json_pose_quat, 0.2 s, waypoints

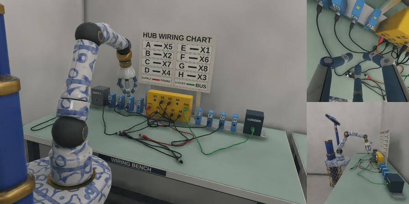R 581 171 175, 24 3 -97, 14 -99 0, 28, tips 0 -22 147, 19 11 147, -19 11 147. Base. Camera -443 -629 545, 81 51 -31, 55 -84 6
{"arm": {"position": [0.581, 0.171, 0.175], "rotation": [0.007, -0.990, -0.068, -0.122], "gripper": 0.028, "thumb": [0.000, -0.022, 0.147], "index": [0.019, 0.011, 0.147], "middle": [-0.019, 0.011, 0.147]}, "base": [0.000, 0.000, 0.000]}

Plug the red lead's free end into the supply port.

{"arm": {"position": [0.574, 0.156, 0.172], "rotation": [0.010, -0.987, -0.107, -0.118], "index": [0.020, 0.011, 0.147]}}
